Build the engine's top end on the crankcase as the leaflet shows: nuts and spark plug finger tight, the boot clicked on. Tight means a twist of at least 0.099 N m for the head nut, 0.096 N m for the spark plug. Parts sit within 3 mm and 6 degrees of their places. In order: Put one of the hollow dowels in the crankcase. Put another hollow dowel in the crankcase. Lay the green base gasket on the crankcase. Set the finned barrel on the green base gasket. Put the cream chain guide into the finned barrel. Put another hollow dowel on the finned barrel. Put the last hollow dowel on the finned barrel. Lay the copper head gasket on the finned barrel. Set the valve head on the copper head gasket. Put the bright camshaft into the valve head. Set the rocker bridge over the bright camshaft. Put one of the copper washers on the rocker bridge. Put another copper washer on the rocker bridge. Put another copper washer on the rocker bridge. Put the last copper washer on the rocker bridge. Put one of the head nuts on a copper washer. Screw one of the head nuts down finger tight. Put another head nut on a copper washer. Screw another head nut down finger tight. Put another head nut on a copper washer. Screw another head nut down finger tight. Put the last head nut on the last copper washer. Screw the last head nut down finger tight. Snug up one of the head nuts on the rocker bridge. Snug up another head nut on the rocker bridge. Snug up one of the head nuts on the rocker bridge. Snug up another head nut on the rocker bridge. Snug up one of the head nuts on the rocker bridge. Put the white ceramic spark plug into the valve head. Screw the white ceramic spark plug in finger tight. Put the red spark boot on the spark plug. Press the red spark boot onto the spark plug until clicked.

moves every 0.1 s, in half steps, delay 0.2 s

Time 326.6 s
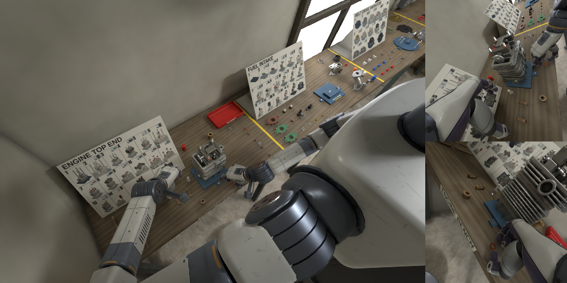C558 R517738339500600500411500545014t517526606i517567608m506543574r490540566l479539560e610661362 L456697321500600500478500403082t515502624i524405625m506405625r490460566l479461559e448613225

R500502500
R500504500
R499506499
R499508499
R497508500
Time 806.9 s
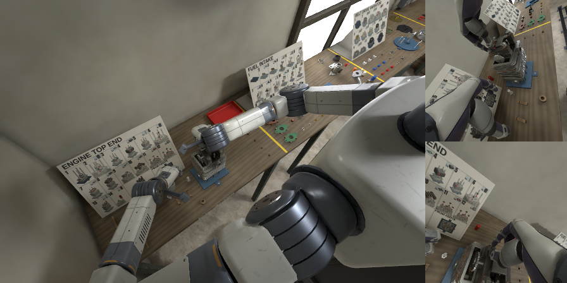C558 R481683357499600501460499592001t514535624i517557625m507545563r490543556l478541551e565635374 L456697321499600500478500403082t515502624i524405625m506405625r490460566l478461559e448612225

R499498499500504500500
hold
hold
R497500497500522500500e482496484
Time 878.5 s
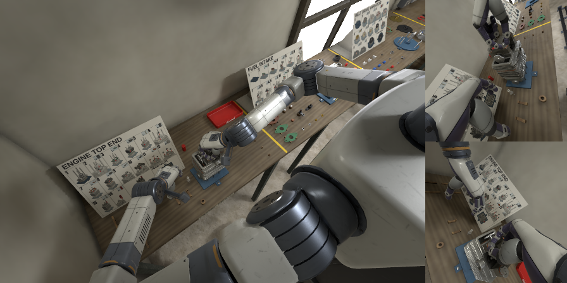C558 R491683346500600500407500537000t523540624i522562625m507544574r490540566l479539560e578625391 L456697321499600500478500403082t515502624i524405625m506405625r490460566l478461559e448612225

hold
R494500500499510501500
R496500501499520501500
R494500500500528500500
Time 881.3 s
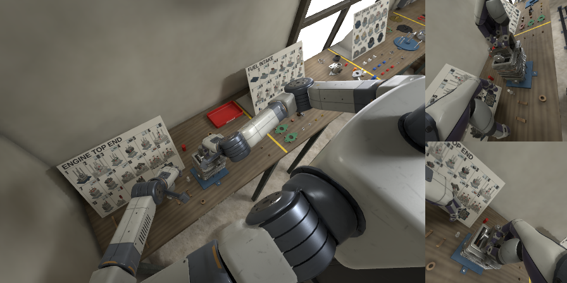C558 R492683346500600500441500581000t527539624i522561625m507544574r490540566l479539560e571635380 L456697321499600500478500403082t515502624i524405625m506405625r490460566l478461559e448612225

R498500507500528500500
R498500507501520501500
hold
hold
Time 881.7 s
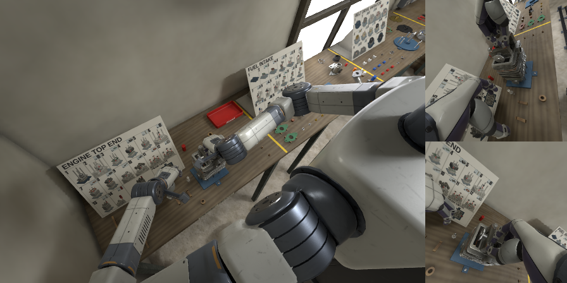C558 R492683345500600500453501588000t526539624i522562625m507544574r490540566l479539560e569636376 L456697321499600500478500403082t515502624i524405625m506405625r490460566l478461559e448612225

R493498507500502500500
hold
hold
Rt499489500i500507500
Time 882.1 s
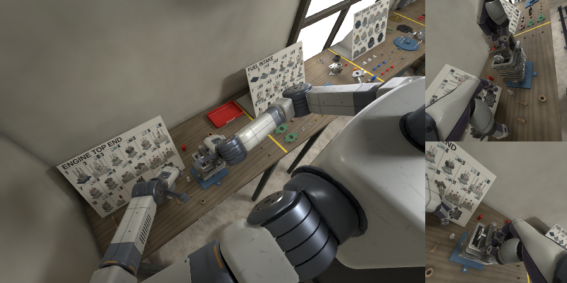C558 R493683346500600500456500590000t529539624i521558624m507544574r490540566l479539560e569637376 L457697321499600500478500403082t515502624i524405625m506405625r490460566l478461559e448612225

Rt500488499i499507500
Rt500489498i498507499
Rt500485498i499507499
Rt498495501i501508500
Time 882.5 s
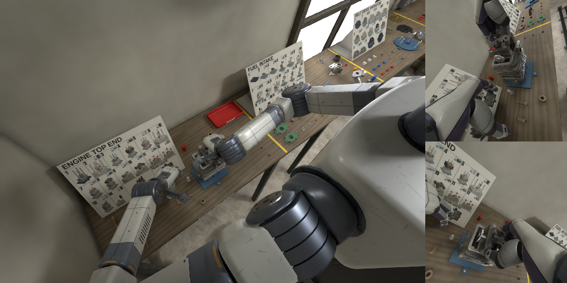C558 R492683346500600500457500590009t528530623i521563623m507544574r490540566l479539560e568637376 L456697321499600500478500403082t515502624i524405625m506405625r490460566l478461559e448612225

Rt497500502i501505501
Rt497504502i501500502
R500502500t497503501i500497501
Ri500497501e497494503
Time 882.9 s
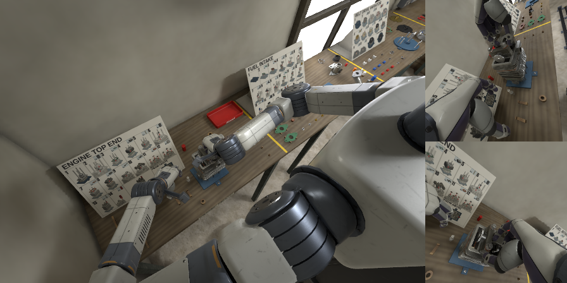C558 R492683346500600500457500590019t526523624i521571623m507544574r490540566l479539560e568637375 L456697321499600500478500403082t515502624i524405625m506405625r490460566l478461559e448612225

Ri500498501
hold
hold
Rt499500500
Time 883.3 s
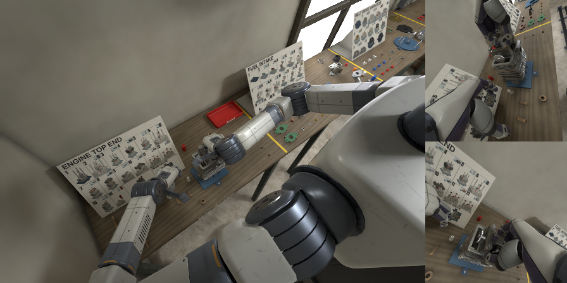C558 R492683347500600501457499590016t524525625i521568625m507544574r490540566l479539560e568636376 L456697321499600500478500403082t515502624i524405625m506405625r490460566l478461559e448612225

R500500500
R500492500
R500480500500498500500
R500468500500494500500
R501468501500488500500
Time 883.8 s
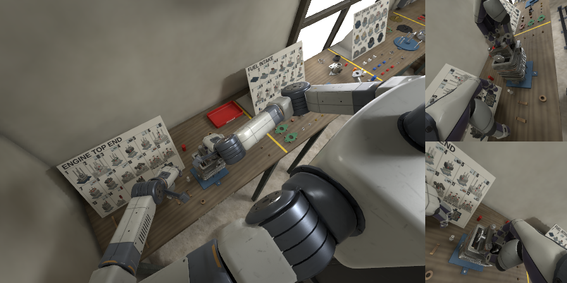C558 R492682346500600500457500590016t523525625i521568625m507544574r490540566l479539560e568636376 L456697321500600500478500403082t515502624i524405625m506405625r490460566l478461559e448612225

R504480504500478500500
R508494506500470500500
R508500509500466500500
R508502509500464500500e529480536
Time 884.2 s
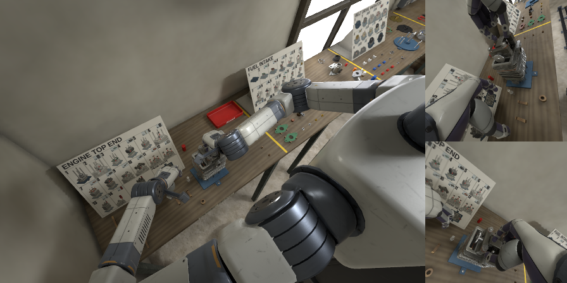C558 R492677346500600500450500587015t523525625i521567625m507544574r490540566l479539560e568634379 L456697321500600500478500403082t515502624i524405625m506405625r490460566l478461559e448612225

R507500507500462500500
R508500506500462500500
R508500506497462500500
R507500507497462500500
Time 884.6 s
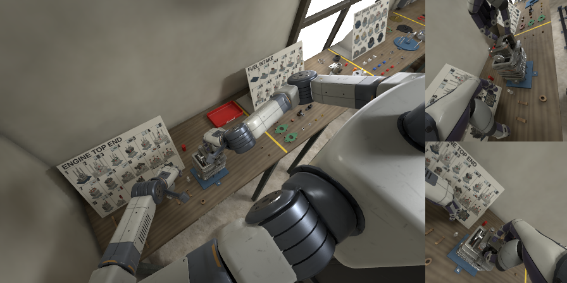C558 R494677348500600501431499573015t523525625i521567625m507544574r490540566l479539560e574630385 L456697321500600500478500403082t515502624i524405625m506405625r490460566l478461559e448612225

R508498509500462500500
R508498509500462500500e529474530
R508500509500462500500e528472529
R507500507500462500500e528474526
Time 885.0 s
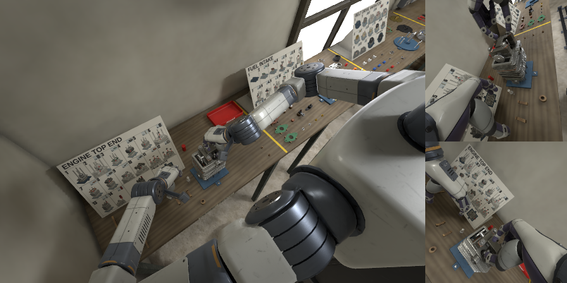C558 R495677349500600500415500553015t523525625i521567625m507544574r490540566l479539560e580627391 L456697321500600500478500403082t515502624i524405625m506405625r490460566l478461559e448612225

R508500506499464501500e528476523
R508500506499464501500
R507500510500462500500
R507500510500462500500
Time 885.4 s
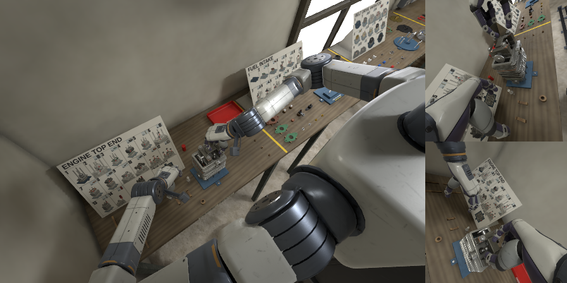C558 R497677350500600501405500530015t523525625i521567625m507544574r490540566l479539560e585622396 L456697321500600500478500403082t515502624i524405625m506405625r490460566l478461559e448612225

R507500510500462500500
R507500507499462499500
R508500506499462499500
R508500506499462499500
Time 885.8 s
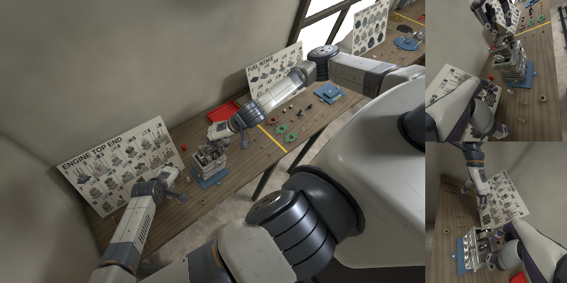C558 R498677352500600501400500506015t523525625i521567625m507544574r490540566l479539560e589617400 L456697321500600500478500403082t515502624i524405625m506405625r490460566l478461559e448612225

R508502509500462500500e504458516
R505500509499464501500
R505500509500464500500
R507504507500468500500
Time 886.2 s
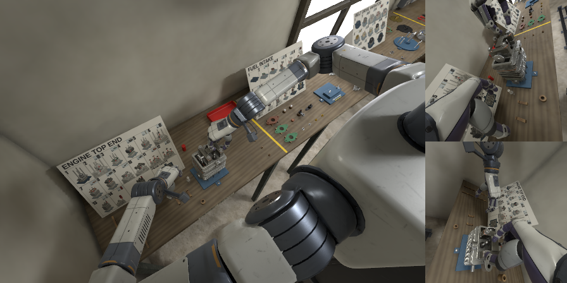C558 R500677353500600500402500480015t523525625i521567625m507544574r490540566l479539560e591610403 L456697321500600500478500403082t515502624i524405625m506405625r490460566l478461559e448612225

R506512506500472500500
R504520504499480501500
R503526503
R501526501
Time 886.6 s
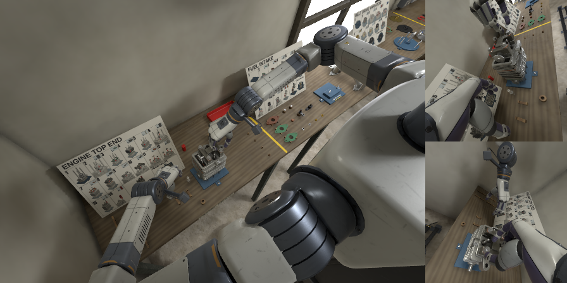C558 R501678355500600501408500460015t523525625i521567625m507544574r490540566l479539560e590604405 L456697321500600500478500403082t515502624i524405625m506405625r490460566l478461559e448612225

R501520499
R500512500
hold
hold
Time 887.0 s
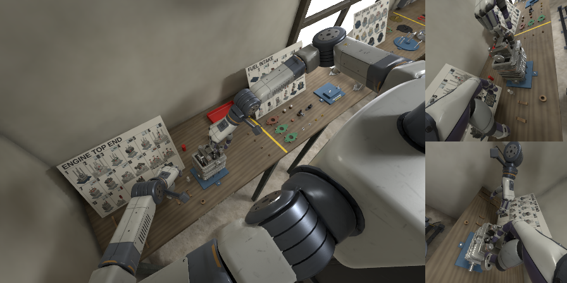C558 R501682355499600500410499456015t523525625i521567625m507544574r490540566l479539560e590606404 L456697321500600500478500403082t515502624i524405625m506405625r490460566l478461559e448612225

hold
Rt500507500i500493500
Rt501522496i500486496
Rt501523495i500486495
Rt501520495i499486495
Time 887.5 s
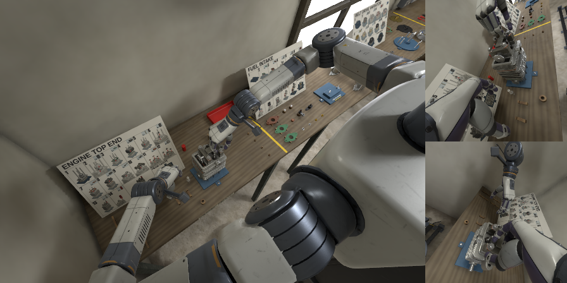C558 R501683355499600500410499456013t523527625i521566625m507544574r490540566l479539560e590606404 L456697321500600500478500403082t515502624i524405625m506405625r490460566l478461559e448612225

Rt501526490i499487494
R499500499t501529486
Rt502529486i500486494
Rt504527486
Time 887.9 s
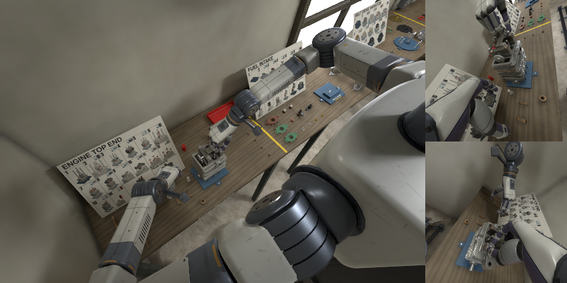C558 R502683355499600500410500456000t523538624i521560624m507544574r490540566l479539560e590606404 L456697321499600500478500403082t515502624i524405625m506405625r490460566l478461559e448612225

R494500497500500500500t506526487i499483493
hold
hold
hold
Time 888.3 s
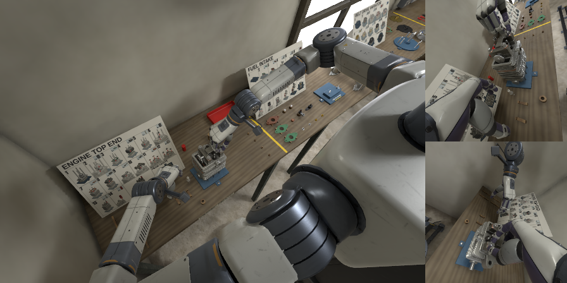C558 R502683356500600500410500456000t523540623i523562624m507544574r490540566l479539560e590606404 L456697321499600500478500403082t515502624i524405625m506405625r490460566l478461559e448612225

R496500496500510500500
R496500496500522500500
R496498496500528500500
R496498498500528500500
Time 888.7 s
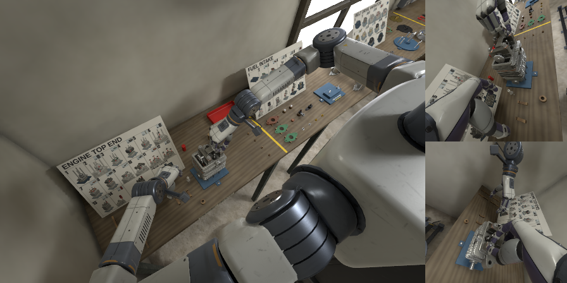C558 R502683356500600500409500459000t525540624i523562624m507544574r490540566l479539560e590606404 L456697321499600500478500403082t515502624i524405625m506405625r490460566l478461559e448612225

R493498498500520500500
R493498498
hold
hold
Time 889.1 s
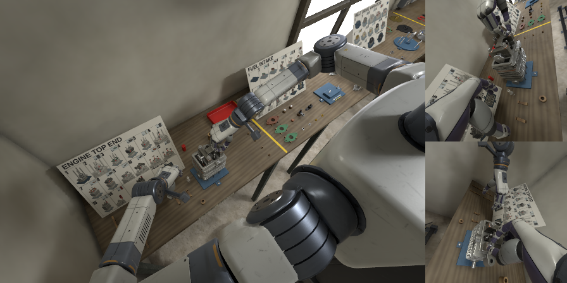C558 R502683356500600500404500472000t523539624i523562624m507544574r490540566l479539560e593611403 L456697321499600500478500403082t515502624i524405625m506405625r490460566l478461559e448612225

Rt507526487
Rt510526487
Rt512526486
Rt512526486
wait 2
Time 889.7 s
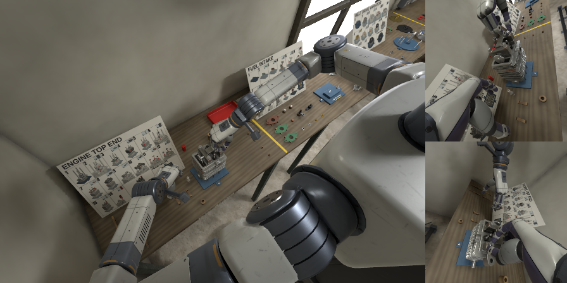C558 R502683356500600501404501473000t526539624i523562624m507544574r490540566l479539560e593611403 L456697321499600500478500403082t515502624i524405625m506405625r490460566l478461559e448612225

hold
hold
hold
Rt497506497i500504499
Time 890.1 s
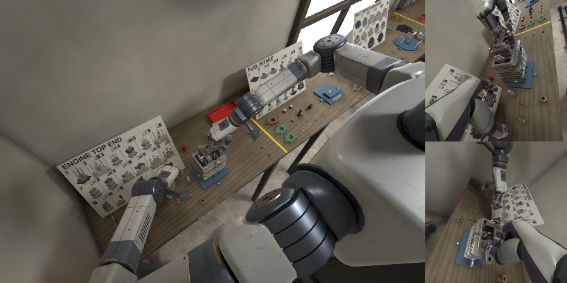C558 R502684358500600501404501474000t532540623i522557622m507544574r490540566l479539560e593611403 L456697322499600500478499403082t515502624i524405625m506405625r490460566l478461559e448612225

Rt490486501i499507500
Rt486487500i498507499
Rt487485500i498507499
Rt496490500i500508501
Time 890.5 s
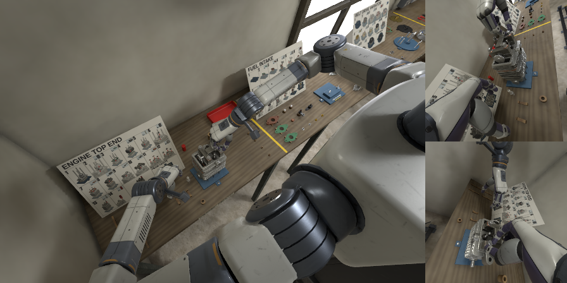C558 R502683357500600501404500473001t529536623i521561622m507544574r490540566l479539560e593611403 L456697321499600500478500403082t515502624i524405625m506405625r490460566l478461559e448612225

Rt503497501i501503502
Rt505502501i501498501
Ri500496501
Ri500498502
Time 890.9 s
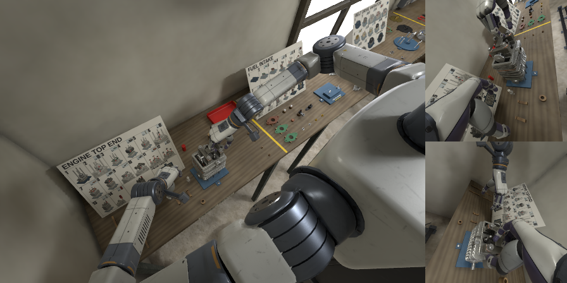C558 R501683356500600500404500473020t520522623i521569623m507544574r490540566l479539560e592611403 L456697321500600500478500403082t515502624i524405625m506405625r490460566l478461559e448612225

hold
Ri500501502
Rt500500501i500501501
hold
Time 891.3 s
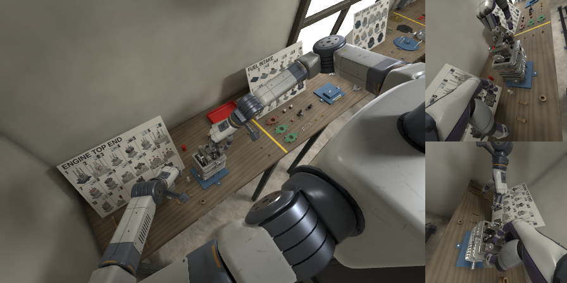C558 R501683356500600500404500474015t523525624i521566624m507544574r490540566l479539560e593611403 L456697321500600500478500403082t515502624i524405625m506405625r490460566l478461559e448612225

R500496500
R501488499
R500478500e500480506
R497472506500498500500
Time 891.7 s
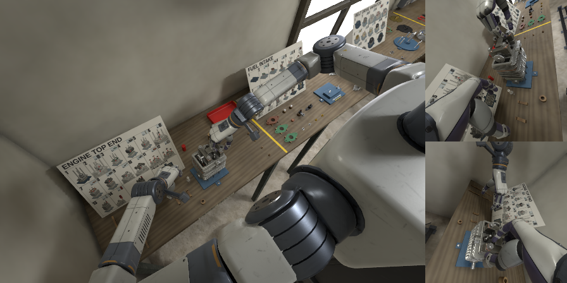C558 R501683356500600500404500474016t522525625i521567626m507544574r490540566l479539560e593611403 L456697321500600500478500403082t515502624i524405625m506405625r490460566l478461559e448612225

R490474515500494500500
R480482528500488500500
R471490539500484500500
R465494547500482500500
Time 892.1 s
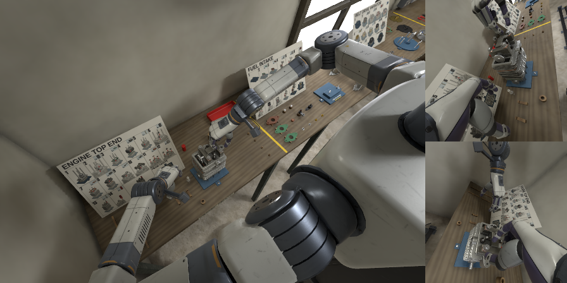C558 R501678357500600501404500472016t522525625i521567626m507544574r490540566l479539560e592607404 L456697321500600500478500403082t515502624i524405625m506405625r490460566l478461559e448612225

R468502545500482500500
R475514535500486500500
R484522521500492500500
R493524510500496500500
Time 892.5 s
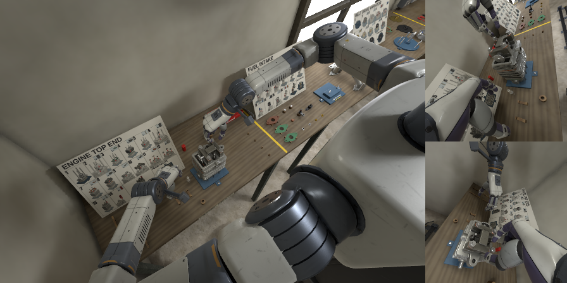C558 R495677365500600501408500462016t522525625i521567626m507544574r490540566l479539560e588602404 L456697321500600500478500403082t515502624i524405625m506405625r490460566l478461559e448612225

R497522503
R500518500
R500512500e496502498
R499508501e497498500
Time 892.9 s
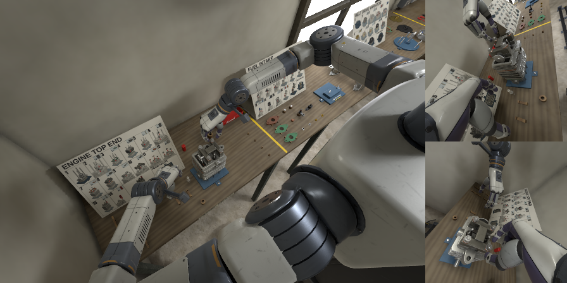C558 R493681367500600500409500458016t522525625i521567626m507544574r490540566l479539560e586604403 L456697321500600500478500403082t515502624i524405625m506405625r490460566l478461559e448612225

hold
hold
hold
Rt500509500i500493500
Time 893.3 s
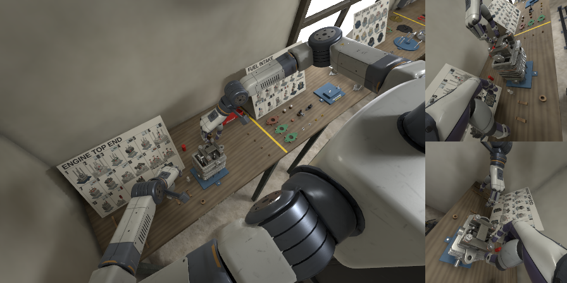C558 R493683367500600500409500458016t522525625i521567626m507544574r490540566l479539560e586605403 L456697321500600500478500403082t515502624i524405625m506405625r490460566l478461559e448612225

Rt501524495i500486496
Rt501525494i500486496
Rt502521493i500486495
Rt502528488i500486495
Rt503528487
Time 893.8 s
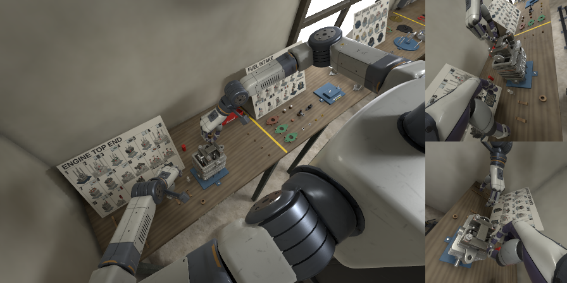C558 R493683368500600501409500458000t523537624i521560625m507544574r490540566l479539560e586604403 L456697321500600500478500403082t515502624i524405625m506405625r490460566l478461559e448612225

Rt504527487
Rt505526488i498485494
Rt506525488
Rt507525488
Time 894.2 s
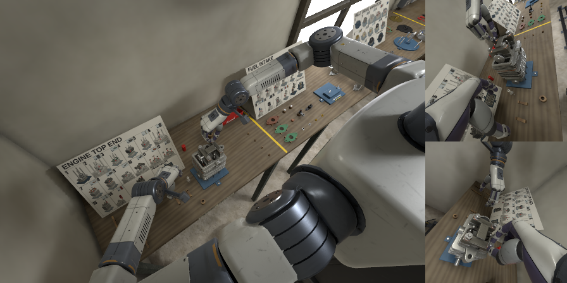C558 R493683368500600501409500458000t524539624i523561625m507544574r490540566l479539560e586604403 L456697321499600500478500403082t515502624i524405625m506405625r490460566l478461559e448612225

hold
R497500494
hold
R497500494499506501500
R497500494499514501500
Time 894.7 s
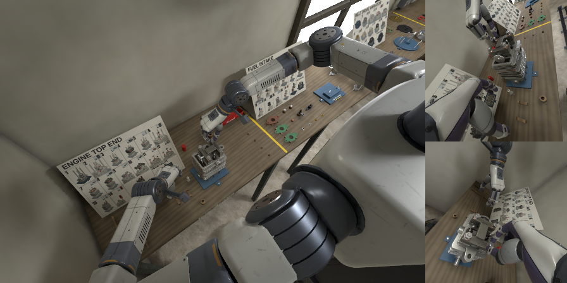C558 R493683368500600501409500458000t526539624i523561625m507544574r490540566l479539560e586604403 L456697321499600500478500403082t515502624i524405625m506405625r490460566l478461559e448612225

R497498494500522500500
R497498494500526500500
R496498496500522500500
R496498496499514501500
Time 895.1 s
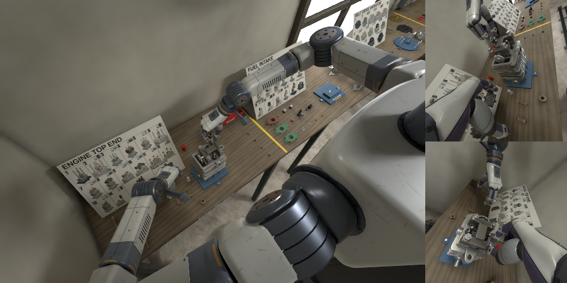C558 R493683368500600500406500465000t526539624i523561625m507544574r490540566l479539560e587605403 L456697321499600500478500403082t515502624i524405625m506405625r490460566l478461559e448612225

hold
hold
hold
R496500496500508500500
